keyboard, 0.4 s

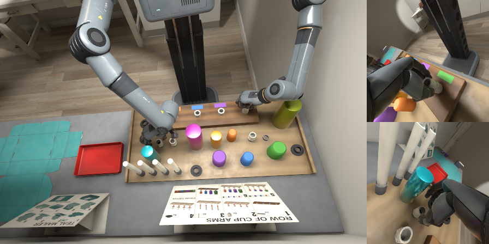R -244 846 319, 0 100 0, -97 0 -25, 50, tips 17 14 124, 27 80 125, 6 81 124, -16 80 121. L 191 844 474, 0 100 -3, 90 -1 -43, 21, tips 16 -27 123, 25 -66 125, 6 -63 124, -13 -40 62. Base. Camera 948, -12 89 43, 99 14 0

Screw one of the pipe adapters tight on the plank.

L> a1 w2 e47 x15 ring 0 -1 -3
